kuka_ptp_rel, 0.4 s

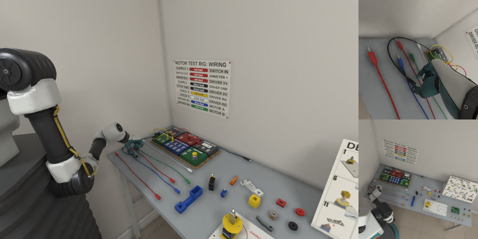R joints -7 3 100 -23 -64 28, 385 -318 26, -8 -16 -98, 91 -42 -1, 10, tips 15 30 125, 16 66 125, 6 43 74, -10 40 66, -21 39 59. Torso joints 452. Base. Camera -459 -511 580, 91 -7 -41, -11 -99 -7

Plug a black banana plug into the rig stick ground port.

PTP_REL {A1 0.29, A2 0.10, A3 -3.25, A4 -0.46, A5 2.69, A6 1.30}
GRIP(2.2)
SET_thumb({thumb_x -0.1, thumb_y 0.3, thumb_z 0.1})
SET_index({index_x 0.2, index_y -5.4, index_z 0.1})
